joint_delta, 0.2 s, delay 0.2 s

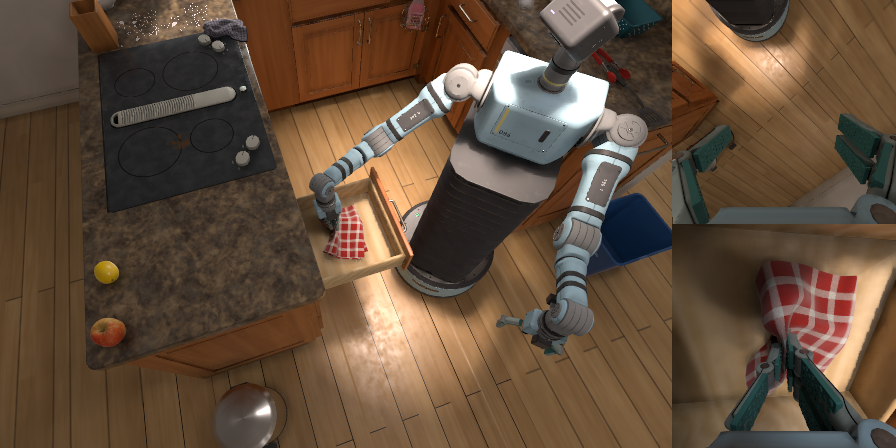R joints 30 35 59 40 -96 -62, 415 -429 794, 2 17 -99, -72 69 10, 5. L joints 66 0 45 0 -112 0, 552 212 957, 0 0 -100, 0 100 0, 120. Torso joints 351. Camera 923 -159 1970, -39 -20 -90, -45 89 0

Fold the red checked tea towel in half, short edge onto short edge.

R521492433485539454495
